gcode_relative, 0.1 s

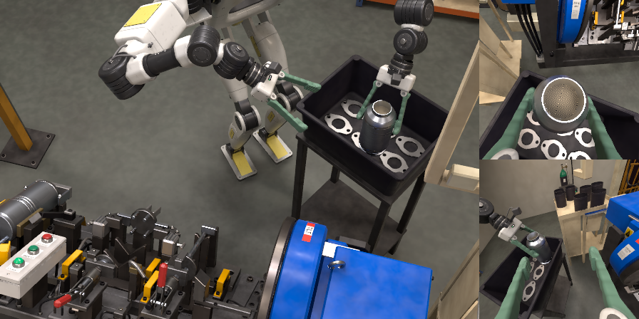R 662 -197 1206, 62 61 -50, 67 -74 -6, 124. L 723 18 1069, 30 -49 -82, -87 -50 -2, 99. Camera 1472 -811 2466, -50 24 -83, 48 88 -3

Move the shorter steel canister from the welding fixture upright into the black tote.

T2 G91 G1 X0.4 Y0.1 Z-20.1 A0.0 B0.0 C0.0 S89.0
